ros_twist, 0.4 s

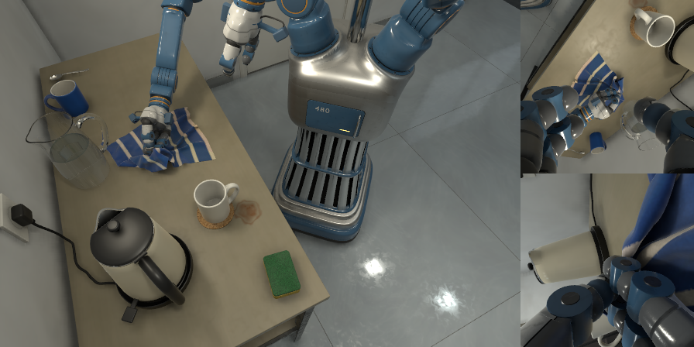R 516 -462 866, 93 22 -28, -31 13 -94, 0, tips 0 -1 114, 17 6 118, -19 6 118. L 423 -209 1146, 20 -24 -95, 98 3 20, 46, tips 0 35 116, 16 -34 117, -15 -33 118. Camera 951 52 1584, -51 -22 -83, -33 94 -4

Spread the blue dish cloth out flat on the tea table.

right_twist: {linear: {x: 0.002, y: 0.001, z: 0.006}, angular: {x: 0.59, y: 0.14, z: -0.18}}
right_gripper: {position: 0.000}
right_thumb: {thumb_x: 0.000, thumb_y: 0.000, thumb_z: 0.000}
right_index: {index_x: 0.000, index_y: 0.000, index_z: 0.000}
right_middle: {middle_x: 0.000, middle_y: 0.000, middle_z: 0.000}
left_twist: {linear: {x: 0.000, y: 0.000, z: 0.000}, angular: {x: 0.00, y: 0.00, z: 0.00}}
left_gripper: {position: 0.045}
left_thumb: {thumb_x: 0.000, thumb_y: 0.000, thumb_z: 0.000}
left_index: {index_x: 0.000, index_y: 0.000, index_z: 0.000}
left_middle: {middle_x: 0.000, middle_y: 0.000, middle_z: 0.000}
